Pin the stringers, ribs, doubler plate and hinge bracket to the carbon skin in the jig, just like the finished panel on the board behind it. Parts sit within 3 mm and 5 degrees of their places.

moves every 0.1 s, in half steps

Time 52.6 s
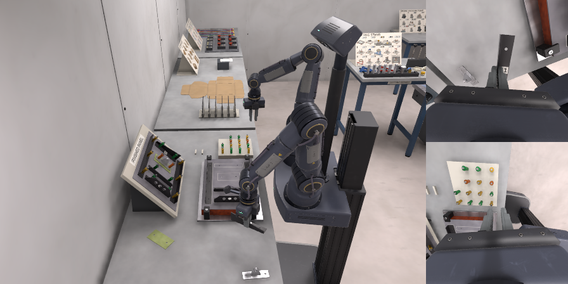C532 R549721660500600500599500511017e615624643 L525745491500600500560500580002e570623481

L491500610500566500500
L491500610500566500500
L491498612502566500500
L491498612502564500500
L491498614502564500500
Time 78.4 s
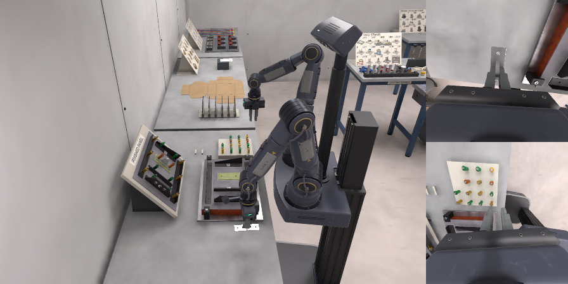C532 R549721660500600500599500511017e616624644 L525750495500600499496501600007e562623489

L485484611502502500500
L485482613
L485480613502502500500
L485482613502502500500
L487482613502502500500
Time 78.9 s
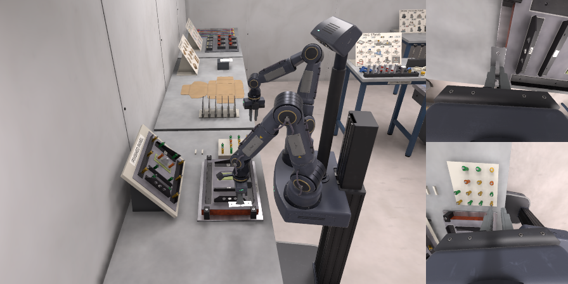C532 R549721660500600500599500511017e616624644 L521745522500600499498501600007e557622501

L486482615502502500500
L485484615502502500500
L485486613502502500500
L485486611502502500500
L487484609500504500500
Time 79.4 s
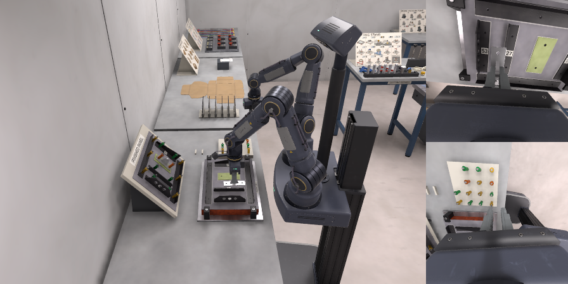C532 R549721660500600500599500511017e616624644 L516741555500600499499501600007e552624518

L487484609
L486488605502502500500
L487504593502502500500
L491522577
L494542552
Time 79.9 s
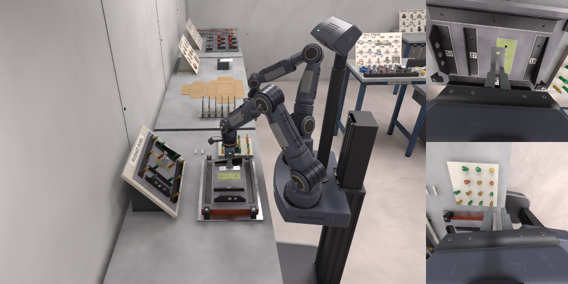C532 R549721660500600500599500511017e616624644 L512741582500600499502501600007e547631536

L495556526
L497550508
L500534500
L502516496
L502504496
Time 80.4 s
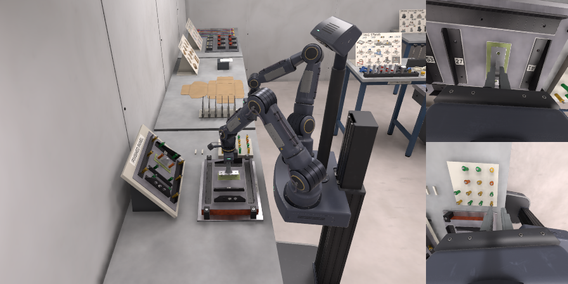C532 R549721660500600500599500511017e616624644 L511752586500600500502500600007e542636543

hold
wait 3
L500498496
hold
hold
hold
